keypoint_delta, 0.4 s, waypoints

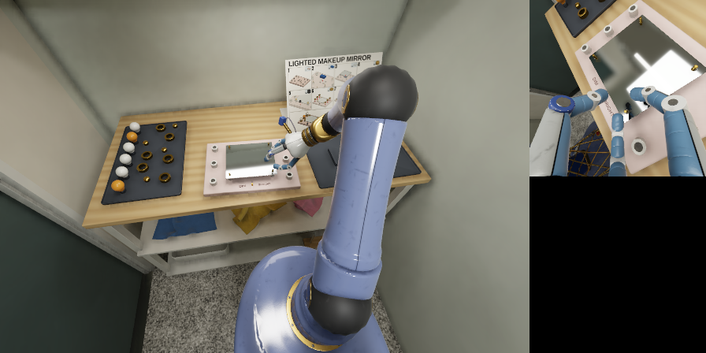R 26 596 522, -71 70 5, 63 60 49, 37, tips 0 -24 146, 24 14 147, -24 14 146. Base. Camera 706, 0 80 60, 100 0 0

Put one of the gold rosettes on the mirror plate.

R488488506534535476511505497t500499500i497498500m503499500
